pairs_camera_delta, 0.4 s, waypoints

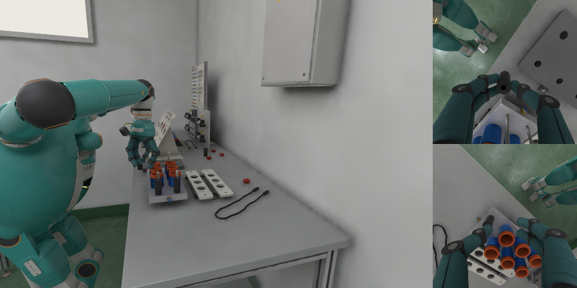R -242 63 760, -5 97 23, -89 -14 43, 40, tips 0 -29 146, 12 28 147, -12 28 147. L -356 75 1063, -5 98 20, 63 -12 77, 15, tips 0 17 145, 12 -16 147, -12 -15 146. Base. Camera 390, 2 -98 -22

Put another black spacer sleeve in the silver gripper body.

R: position x=+0 y=+0 z=+0 grip=+1 thumb thumb_x=+0 thumb_y=+0 thumb_z=+0 index index_x=+0 index_y=+0 index_z=+0 middle middle_x=+0 middle_y=+0 middle_z=+0 | L: position x=+41 y=-79 z=-43 rotation rx=-0.5 ry=+0.1 rz=-0.2 grip=-15 thumb thumb_x=+0 thumb_y=-9 thumb_z=-4 index index_x=+0 index_y=+9 index_z=-3 middle middle_x=+0 middle_y=+6 middle_z=-2 | base forward=+0 left=+0 turn_left=+0.0
